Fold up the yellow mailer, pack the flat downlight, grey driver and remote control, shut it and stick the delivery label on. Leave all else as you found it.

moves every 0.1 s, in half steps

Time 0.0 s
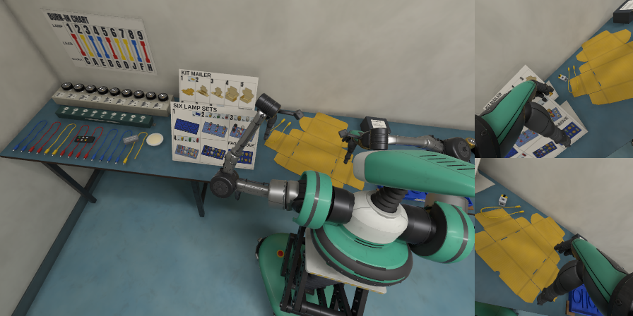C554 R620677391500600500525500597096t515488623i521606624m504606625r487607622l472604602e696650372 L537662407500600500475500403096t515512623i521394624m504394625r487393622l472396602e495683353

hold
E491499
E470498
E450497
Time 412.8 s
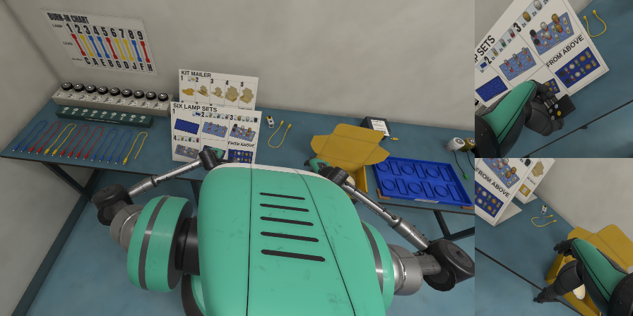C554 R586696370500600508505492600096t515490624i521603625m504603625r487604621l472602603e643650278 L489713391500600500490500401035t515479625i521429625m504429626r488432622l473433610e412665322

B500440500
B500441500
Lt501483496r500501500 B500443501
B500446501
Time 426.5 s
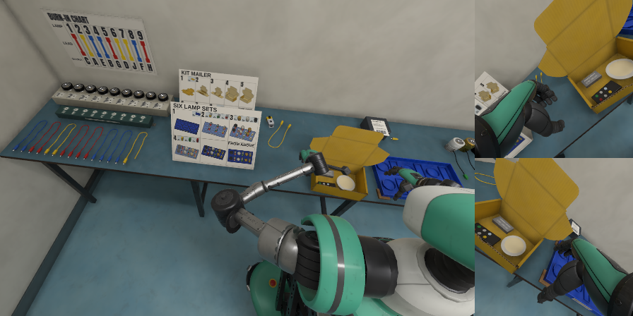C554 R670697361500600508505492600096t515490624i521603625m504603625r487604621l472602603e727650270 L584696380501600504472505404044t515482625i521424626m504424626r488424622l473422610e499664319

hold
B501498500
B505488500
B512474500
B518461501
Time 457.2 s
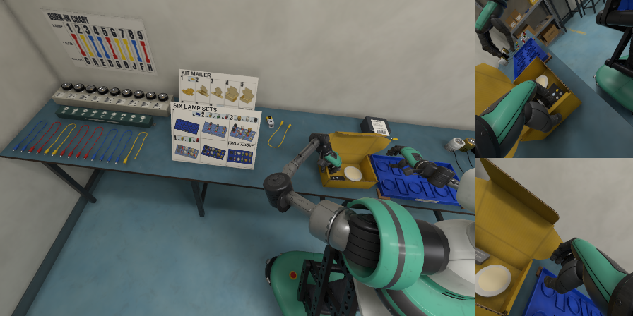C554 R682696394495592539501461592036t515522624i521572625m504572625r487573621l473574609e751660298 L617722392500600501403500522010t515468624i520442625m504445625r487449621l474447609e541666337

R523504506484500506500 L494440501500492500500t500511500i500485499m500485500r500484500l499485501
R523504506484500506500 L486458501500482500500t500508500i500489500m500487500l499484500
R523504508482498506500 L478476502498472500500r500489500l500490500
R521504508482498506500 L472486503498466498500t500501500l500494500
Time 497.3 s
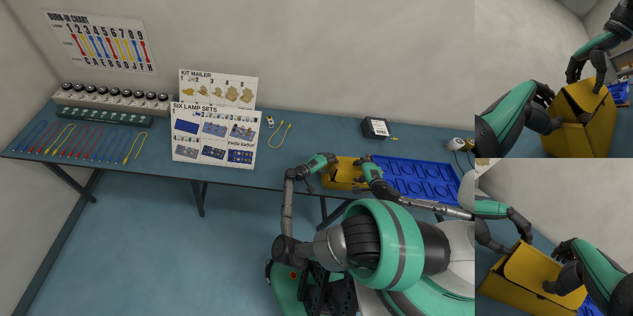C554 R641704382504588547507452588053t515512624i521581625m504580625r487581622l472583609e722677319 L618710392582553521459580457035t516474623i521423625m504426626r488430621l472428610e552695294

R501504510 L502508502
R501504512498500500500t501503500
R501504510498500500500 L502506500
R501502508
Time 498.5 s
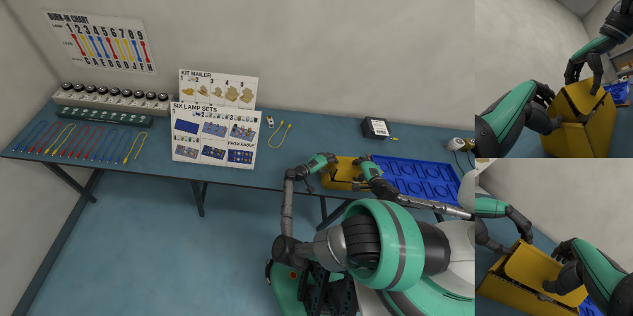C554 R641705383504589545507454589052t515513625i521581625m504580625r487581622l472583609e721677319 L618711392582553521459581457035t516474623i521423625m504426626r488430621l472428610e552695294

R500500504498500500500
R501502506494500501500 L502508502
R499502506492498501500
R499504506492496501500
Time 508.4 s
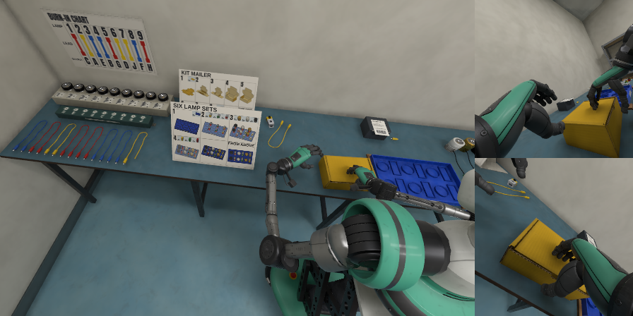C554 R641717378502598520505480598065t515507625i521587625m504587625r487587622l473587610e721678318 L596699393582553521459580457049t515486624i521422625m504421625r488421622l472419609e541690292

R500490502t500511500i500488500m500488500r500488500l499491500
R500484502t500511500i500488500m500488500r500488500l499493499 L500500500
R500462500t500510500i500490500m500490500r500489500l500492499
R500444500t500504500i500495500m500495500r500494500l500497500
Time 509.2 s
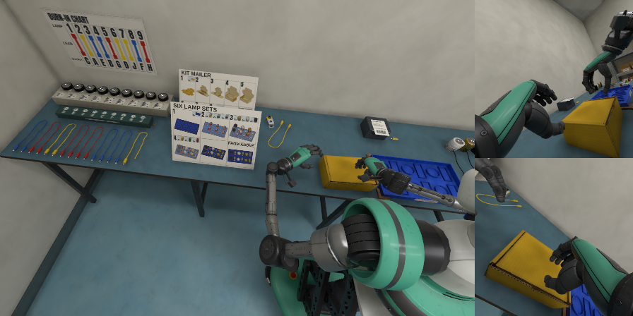C554 R645702382502597525505475597029t515525623i521568625m504569625r487571622l472573609e724674321 L596699393582553521459580457049t515486624i521422625m504421625r488421622l472419609e541690292

R552488543516498500500t500505500i500497500m500498500
R555490545516500500500t500498501i500502500m500501500
R553490545516500498500
R552488543518498498500i500502500
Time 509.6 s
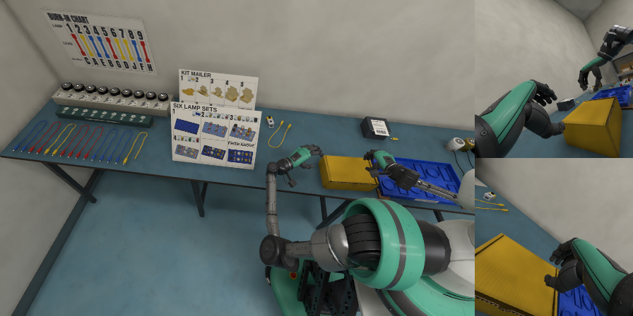C554 R657699392502593536504464593031t515524624i521569625m504570625r487571622l472573609e733669317 L596699393582553521459580457049t515486624i521422625m504421625r488421622l472419609e541690293

R552490543518498500500
R554494543516500500500e532480483
R555492545516500500500
R553490545518500500500
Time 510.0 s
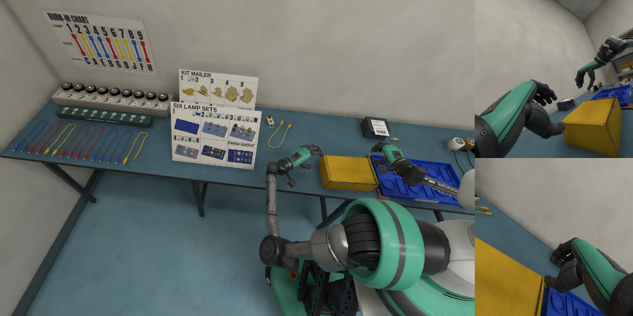C554 R668697402501588547503453588032t515524624i521570625m504570625r487571622l472573609e740665313 L596699393582553521459580457049t515486624i521422625m504421625r488421622l472419609e541690292

R555490545518500500500
R554492543516498498500
R552500543516498498500
R548508543514500501500
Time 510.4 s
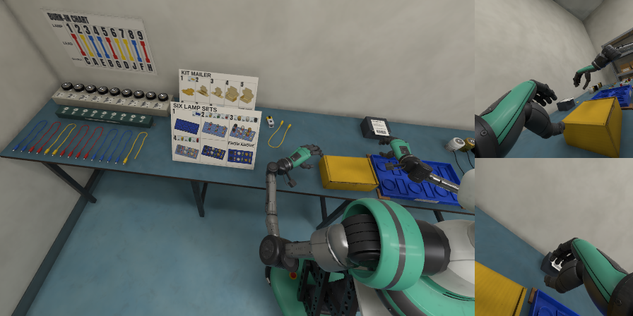C554 R679696412502582557502443582032t515524624i521570625m504570625r487571622l472573609e744663309 L596699393582553521459580457049t515486624i521422625m504421625r488421622l472419609e541690292

R547516548514500501500e504500496
R547522550514500501500
R547524548514500499500
R545522546514500499500
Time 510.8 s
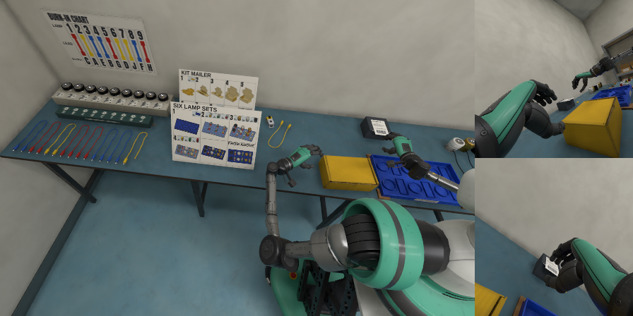C554 R689701422502576565502435576032t515524624i521570625m504570625r487571622l472573609e744664309 L596699393582553521459580457049t515486624i521422625m504421625r488421622l472419609e540690292

R545522546514500501500
R543520548514502501500
R543524548514502501500e479516512
R545524550514500499500
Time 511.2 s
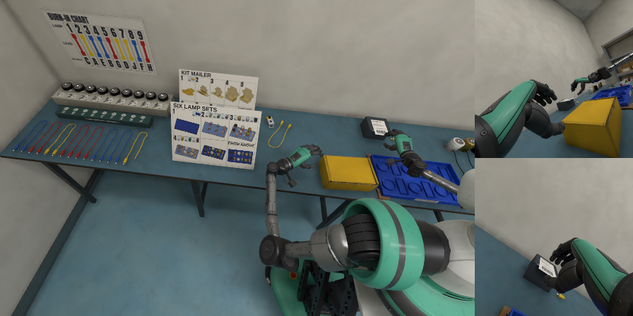C554 R699705433502569572502428569032t515524624i521570625m504570625r487571622l472573609e740668310 L596699393582553521459580457049t515486624i521422625m504421625r488421622l472419609e540690292

R547524550514500499500
R543526550512500501500
R533536545508500501500
R522544538
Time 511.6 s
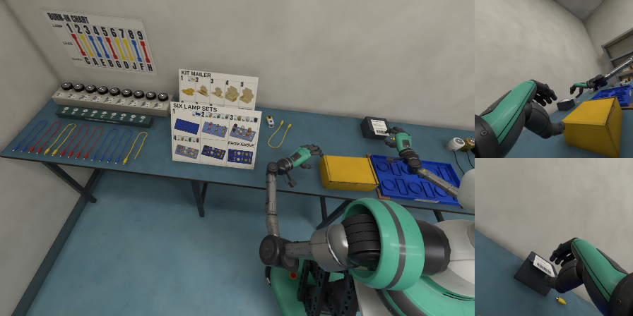C554 R707712443502564577502423564032t515524624i521570625m504570625r487571622l472573609e733672314 L596699393582553521459580457049t515486624i521422625m504421625r488421622l472419609e541690292

R510530521
hold
R500498500
hold
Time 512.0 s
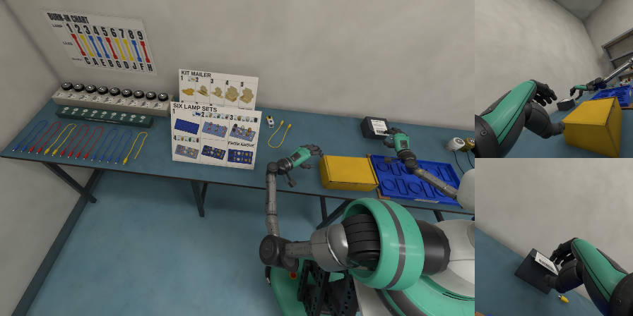C554 R708715445502564577502423564032t515524624i521570625m504570625r487571622l472573609e729674316 L596699393582553521459580457049t515486624i521422625m504421625r488421622l472419609e541690292

hold
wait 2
R499504508
R499508514502502500500
R498508518
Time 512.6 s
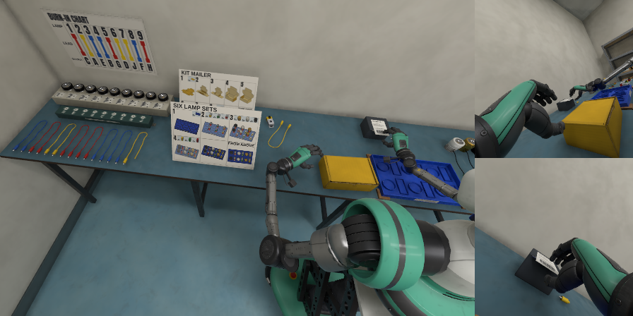C554 R708715447502564577502423564032t515524624i521570625m504570625r487571622l472573609e727674318 L596699393582553521459580457049t515486624i521422625m504421625r488421622l472419609e541690292

R498508518502500498500
R500506518502500498500
R502502516
R502500516
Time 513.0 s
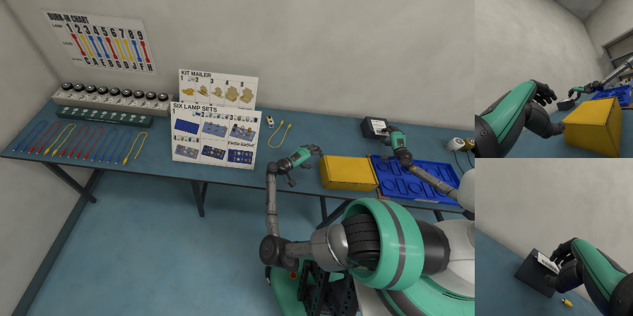C554 R708717451503563578502422563032t515524624i521570625m504570625r487571622l472573609e723673322 L596699393582553521459580457049t515486624i521422625m504421625r488421622l472419609e541690292

R500500516
R502500518
R502500516
R503498510
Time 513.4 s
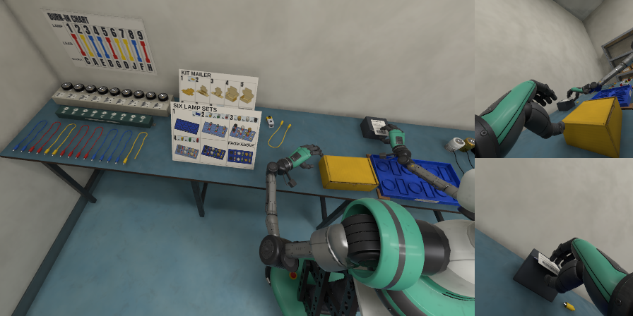C554 R708717454503563578502422563032t515524624i521570625m504570625r487571622l472573609e719672326 L596699393582553521459580457049t515486624i521422625m504421625r488421622l472419609e541690292

hold
hold
hold
Rt500505500i500496500m500496500r500494500l500495500
hold
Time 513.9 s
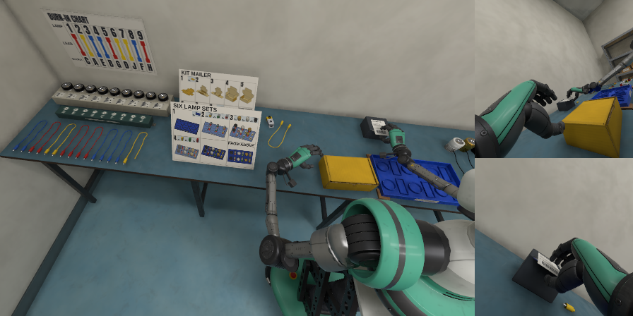C554 R708717454503563578502422563030t515525624i521569625m504569625r487569622l472571609e719672326 L596699393582553521459580457049t515486624i521422625m504421625r488421622l472419609e541690292

Rt500505500i500495500m500496500r500494500l500495500
Rt500505500i500495500m500496500r500494500l500494500
Ri500495500m500496500r500494500l500494500
Rt500504500i500495500m500496500r500494500l500494500
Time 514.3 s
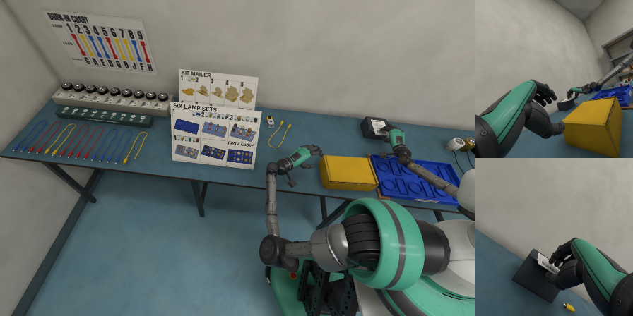C554 R708717454503563578502422563017t515531624i521562625m504564625r487561622l472563609e719672326 L596699393582553521459580457049t515486624i521422625m504421625r488421622l472419609e541690292

Rt500504500i500495500m500496500r500494500l500494500
Rt500505500i500495500m500496500r500494499l501494500
Rt499505500i500495500m500496500r500494499l501494500
Rt499505500i500495500m500496500l500495500
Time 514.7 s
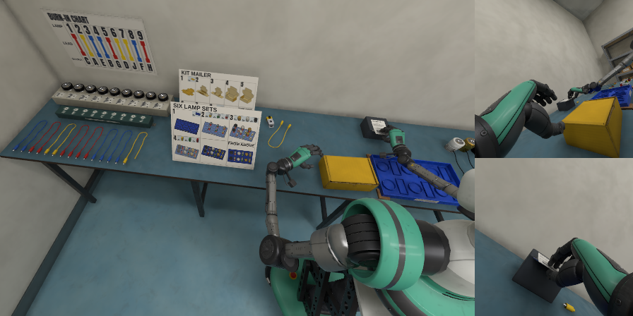C554 R708717454503563578502422563006t515536625i521556626m504559625r487553621l473556610e719672326 L596699393582553521459580457049t515486624i521422625m504421625r488421622l472419609e541690292

Rt500505500i500494500m500495500
Rt500506499i500500499m500495500
Rt500501499i500500499m500495500
Rt500505498i500494498m500500499l500497500
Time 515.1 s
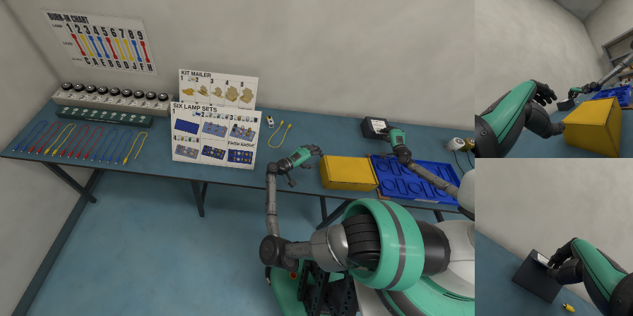C554 R708716454503562578502422562002t515538625i521556626m504554626r487552621l472553609e719672326 L596699392582553521459580457049t515486624i521422625m504421625r488421622l472419609e541690292

Rt501509497i499491498m500499498
Rt501514496i499491498m500498498
Rt501513496
R500502502t502515495i499488496m500496499r501498499
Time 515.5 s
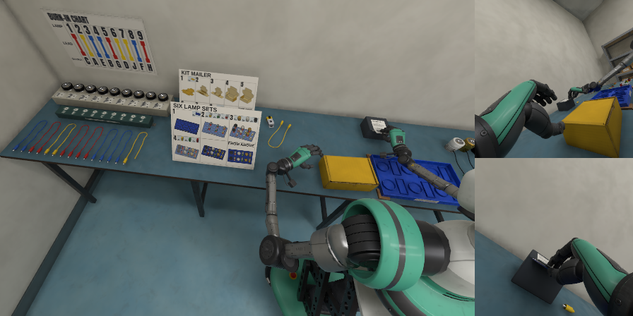C554 R708716454503562578502422562000t515541624i521554627m504555625r487552621l472550610e719671326 L596699392582553521459580457049t515486624i521422625m504421625r488421622l472419609e541690292

R500500502t502515494i499486494m500495498r501497499
R500498502
R498498502t502515494
R498494502
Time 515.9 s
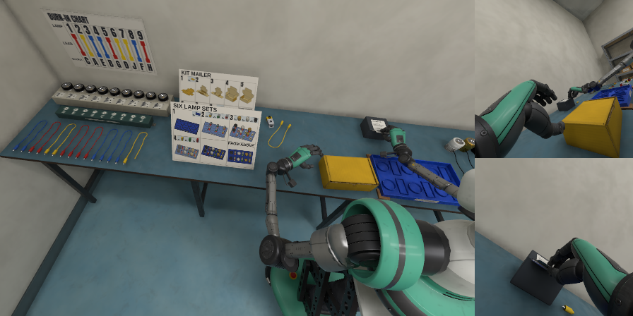C554 R708715455503562578502422562000t515542624i522553626m504553624r488551621l472550610e720671326 L596699393582553521459580457049t515486624i521422625m504421625r488421622l472419609e541690292

R498492502
R500490502
R500488502
R500486500
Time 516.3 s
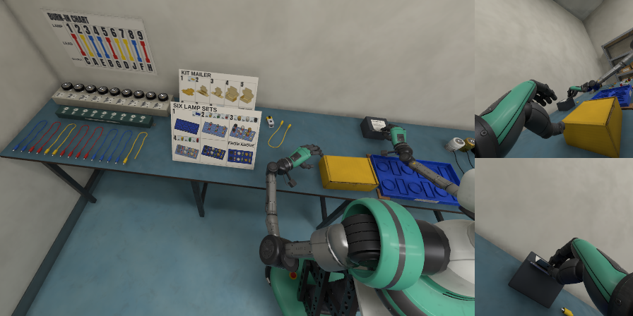C554 R708714455503563578502422563000t515542624i522553626m504553624r488550621l472550610e720671326 L596699393582553521459580457049t515486624i521422625m504421625r488421622l472419609e541690293

R498488500
R498492500
hold
hold
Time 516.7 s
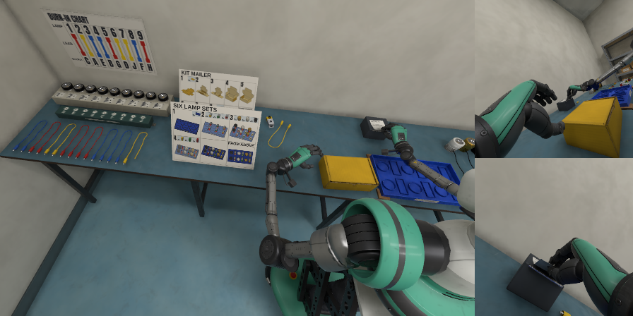C554 R708712455503563578502422563000t515543623i522552626m504554625r488550621l472550610e721671325 L596699393582553521459580457049t515486624i521422625m504421625r488421622l472419609e541690292

hold
hold
hold
R500482500504500502500
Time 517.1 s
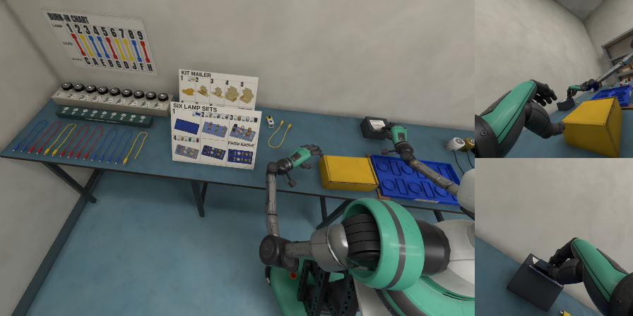C554 R708712455503563578502422563000t515543623i522552626m504554625r488550621l472550610e721671325 L596699393582553521459580457049t515486624i521422625m504421625r488421622l472419609e541690292

R500464500508500501500
R500454500510500501500t501513495i498488495
R500454498512500499500
R493458489512500499500
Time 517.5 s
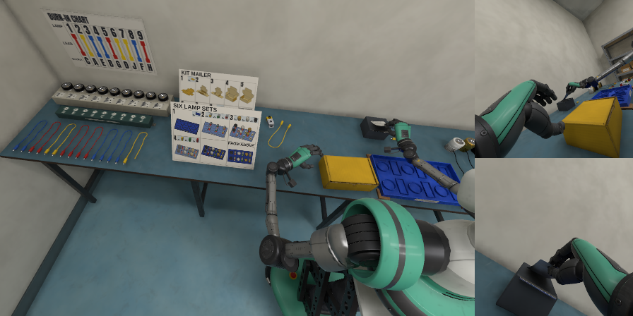C554 R708704456503558581502419558000t515543623i521552626m504554625r488550621l472550610e724671324 L596699393582553521459580457049t515486624i521422625m504421625r488421622l472419609e541690292

R486464479514500501500
R483468474514500501500e522502480
R483472470514500501500
R485474469514500499500
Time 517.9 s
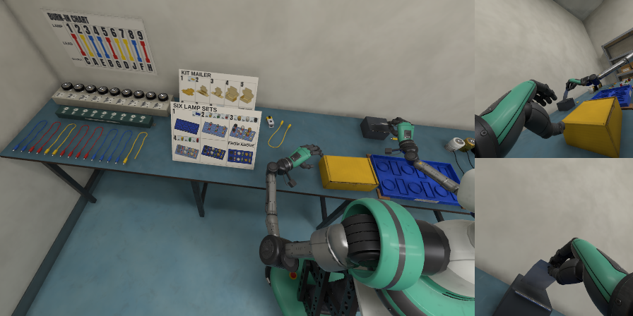C554 R705696451503549587502413549000t515543623i521552626m504554625r488550621l472550610e728671319 L596699393582553521459580457049t515486624i521422625m504421625r488421622l472419609e541690293

R481478468514500499500
R477484468510500501500
R475492466508502501500
R472496465506502499500
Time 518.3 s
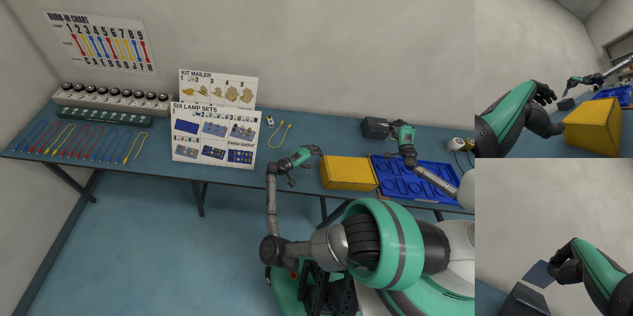C554 R700692444504542591502409542000t515543623i521552625m504554625r488550621l472550610e731674315 L596699393582553521459580457049t515486624i521422625m504421625r488421622l472419609e541690293

R470498465506500499500
R470496465506500499500
R470496465506502499500
R471498467506502499500
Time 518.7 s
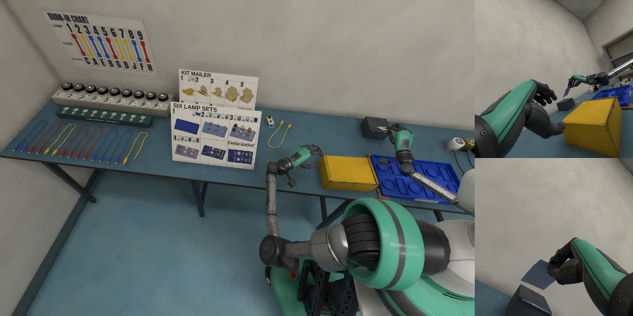C554 R694692436505538592502408538000t515543623i521552625m504554625r488550621l472550610e732676310 L596699393582553521459580457049t515486624i521422625m504421625r488421622l472419609e541690293

R473498467506502499500
R473498467506502499500t502512496i499487495
R471496467506500499500
R470496465508500499500
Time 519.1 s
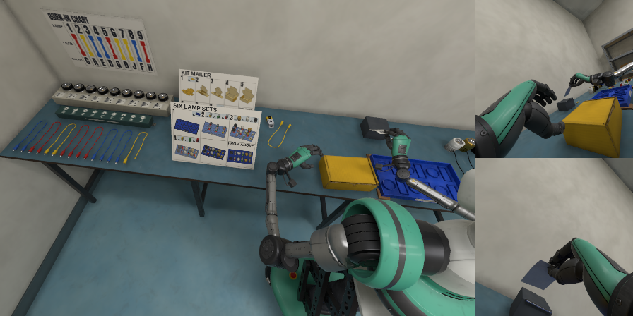C554 R688691429506534594502406534000t515542624i522551626m504554625r488550621l472550610e731679307 L596699393582553521459580457049t515486624i521422625m504421625r488421622l472419609e541690292

R475496466
R484496479504502502500
hold
R500500500
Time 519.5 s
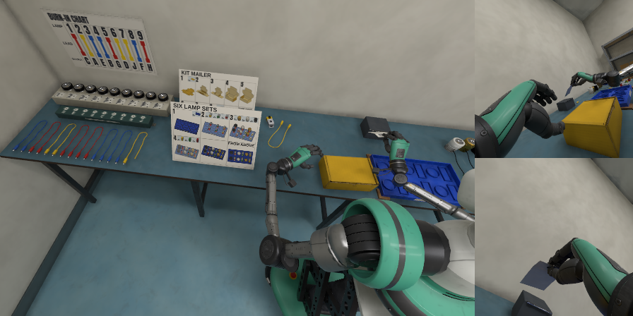C554 R684690424507531595503405531000t515542624i522550625m504554625r488550621l472550610e731680305 L596699393582553521459580457049t515486624i521422625m504421625r488421622l472419609e541690292

hold
hold
hold
hold
R483502486 L513494505499504512500t500495500i500505500m500505500r500505500l500507500
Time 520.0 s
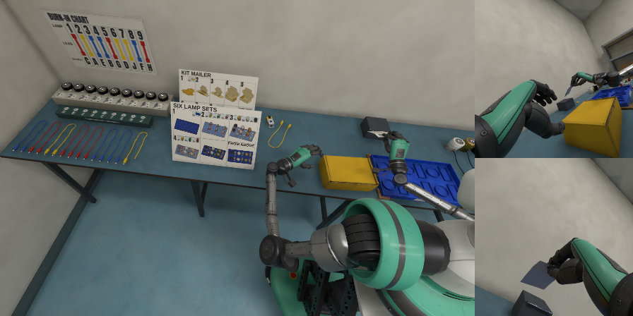C554 R684690425507531595503405531000t515542624i522550625m504554625r488550621l472550610e731680305 L596699393582553521459580457049t515486624i521422625m504421625r488421622l472419609e541690292

R465506471500500504500e493508495 L523486510501508526500
R456508466501500506500 L527482511501510532500t500495500i500505500m500505500r500505500l500506500
R456508466501500506500 L529484511501508532500t500496500i500505500m500505500r500505500l500506500
R458510464 L529486513501508530500t500497500i500505500m500505500r500505500l500506500
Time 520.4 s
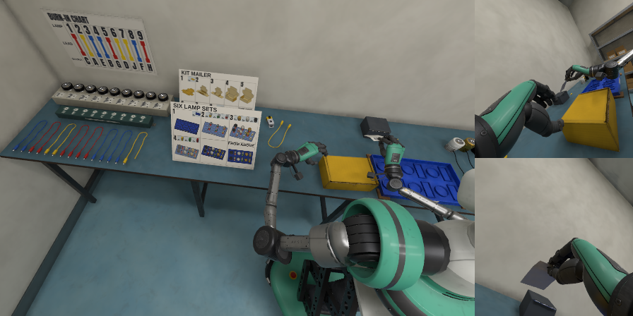C554 R676692418506531595506405531000t515542624i522550625m504554625r488550621l472550610e729683303 L601697395570569516440570461037t515480624i521428625m504428625r488427622l472428609e535684299

R460510464502500504500 L529486513501510530500t500496500i500505500m500505500r500505500l500505500
R458510466503500506500i497487494m501495497 L529486513501510532500t500496500i500505500m500505500r500505500l500505500
R459508468501500506500 L529486513501508532500t500496500i500505500m500505500r500505500l500505500
R459508468500500504500 L529484511501508530500t500496500i500505500m500505500r500505500l500505500
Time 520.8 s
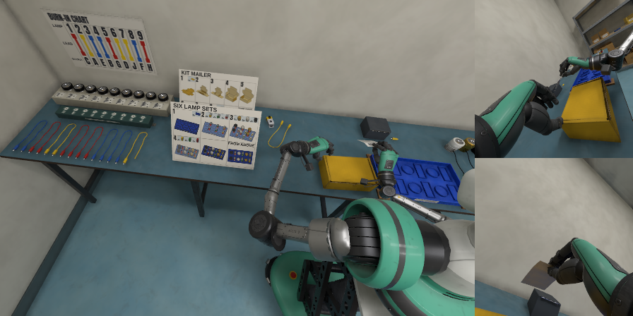C554 R668694411505530595509405530000t514542624i520550625m504553624r488550621l472550610e725686301 L607695397554584512423554466026t515475624i521435625m504434625r488434622l472435609e531678309

R459506468502500504500t503513495i500488495m500496498 L529486509501510530500t500496500i500505500m500505500r500505500l501505500
R459508468503500506500 L529486511501510530500t500496500i500505500m500505500r500505500l501505500
R459510468501500506500 L529490513501510530500t500496500i500506500m500505500r500505500l500505500
R460510466 L531496513501514528500t500495500i500506500m500505500r500505500l500504500
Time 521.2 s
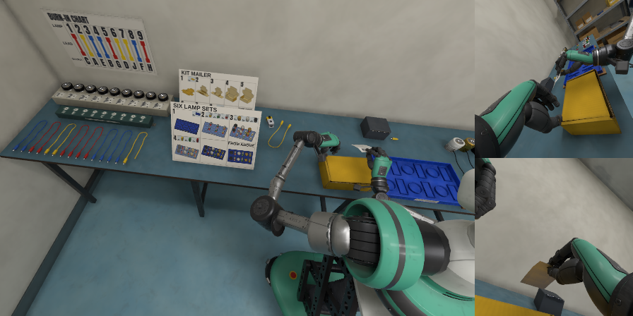C554 R659696404504529595513405529000t515541624i523550625m504554624r488550621l472550610e720690299 L613693400535593510411536472015t515471624i521441626m504441625r488440622l473441609e533673321

R462508464500500502500 L533504511498520524500t500495500i500506500m500505500r500505500l500504500
R466508461502500502500 L535508511498524524500t500495500i500506500m500505500r500505500l500505500
R466510459 L535510511498524524500t500495500m500505500r500505500
R466510459502500500500e485508491 L535510511496522522500t500495500m500504500r500504500
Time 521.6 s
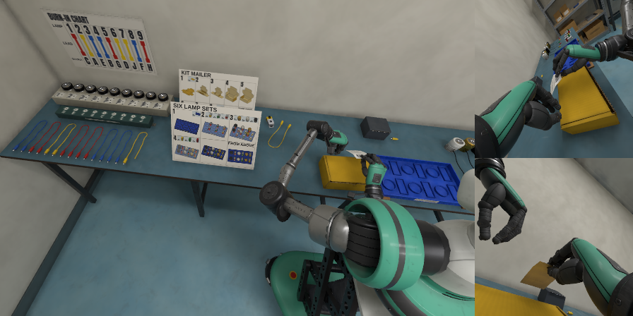C554 R651698396504529596514405528000t515541624i523550625m504554624r488550621l472550610e716693296 L619695402518598504403518487002t515465624i521448626m504447625r488446622l472447609e541670333

R464510459 L535512511496522522500t500495500
R466510461 L537510510498522522500t500495500
R470510461502500500500 L535508509498522520500t500495500
R481504474 L523504506499514514500t501493497i499505498m500502499
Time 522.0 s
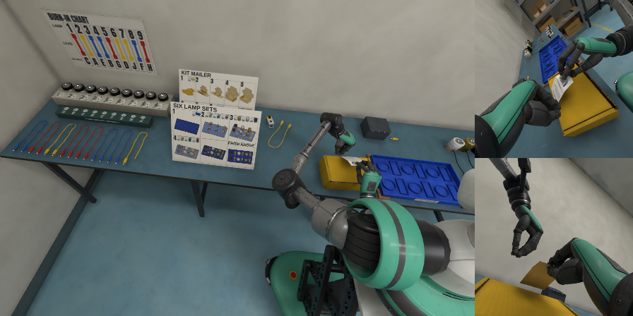C554 R644700387504528596514405527000t515541624i523550625m504554624r488550621l472550610e712695294 L626698404502600500400502503000t515460625i521448626m504449625r488449622l472447609e552666343

R493502491 Lt502484494i499510496m500504498
Lt503476488i498515493m500507496
Lt504472486i498517492m501507496
hold
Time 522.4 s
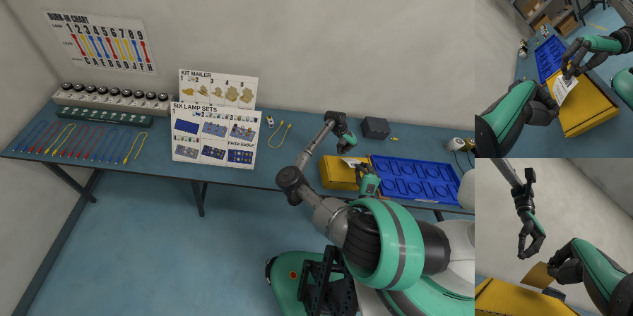C554 R643700386504527596514405527000t515541624i523550625m504554624r488550621l472550610e712695293 L627698404500600500400500505000t513455623i519448626m504451624r488449622l472447609e554666344

hold
hold
R502502502t503514495 L512502501
R504506504 L522504500
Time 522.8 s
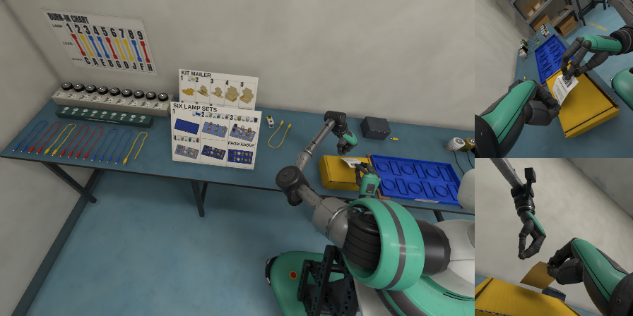C554 R643700386504527596514405527000t515541624i523550625m504554624r488550621l472550610e712695293 L628698404500600500400500505000t515454623i521449626m505451625r488449622l472447609e555666344

R504508504 L528504501
R504510504 L530502501
R504510504 L530504499
R504508504 L526506499
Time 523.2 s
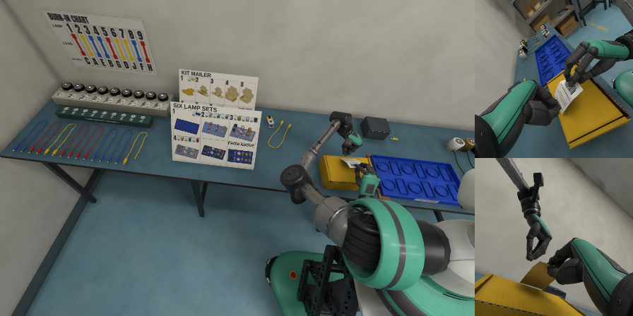C554 R644702387504527596514405527000t515541624i523550625m504554624r488550621l472550610e712695294 L633699405500600500400500505000t515454623i521449626m505451625r488449622l472447609e559666346

R502512498 L526508499
R501516492 L528510499
R501518488 L528512497
R501516490 L528514497
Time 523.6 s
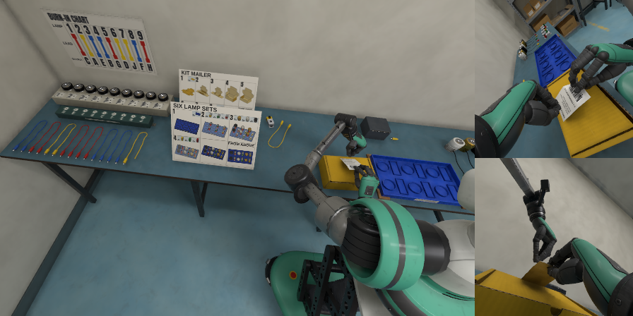C554 R644705386504527596514405527000t515541624i523550625m504554624r488550621l472550610e712695293 L640701404500600500400500505000t515454623i521449626m505451625r488449622l472447609e563667347

R499514492 L528514499
R497512492 L526514499
R499512492 L516514498
R499514492 L508516497
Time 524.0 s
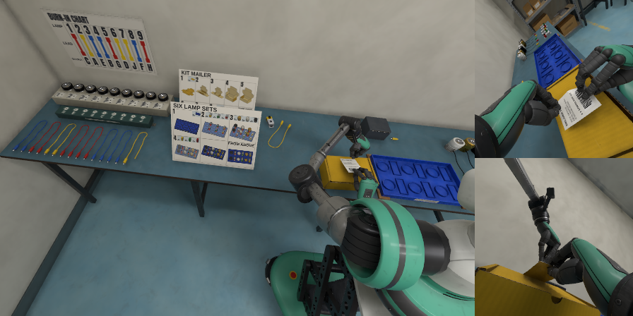C554 R644708384504527596514405527000t515541624i523550625m504554624r488550621l472550610e711695292 L645704404500600500400500505000t515454623i521449626m505451625r488449622l472447609e567667347

R499514494 L502518500
R499514494 L502518500
L502518500
R502502500 L504518500
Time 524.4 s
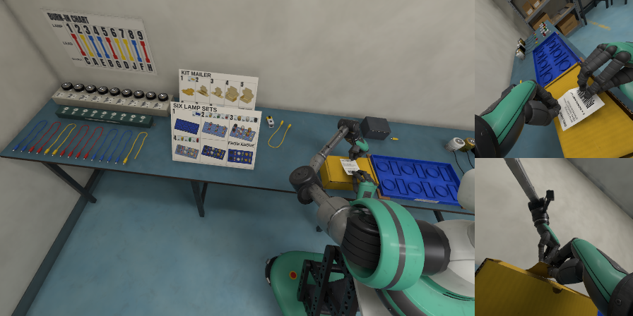C554 R644711383504527596514405527000t515541624i523550625m504554624r488550621l472550610e711696292 L645708404500600500400500505000t515454623i521449626m505451625r488449622l472447609e567669346

L504518500
Rt504514495 L504516500
R500500500
hold
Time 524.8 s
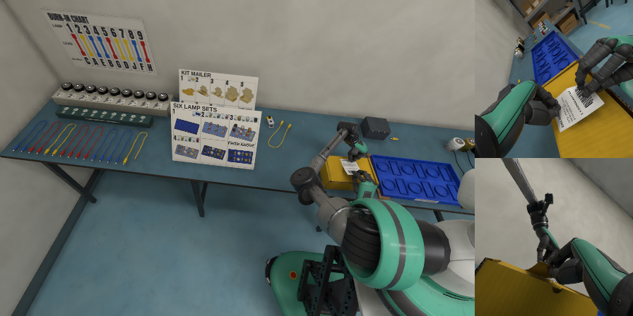C554 R645711383504527596514405527000t515541624i523550625m504554624r488550621l472550610e711696292 L646711404500600500400500505000t515454623i521449626m505451625r488449622l472447609e568670346

hold
hold
hold
L500504498
L500508498
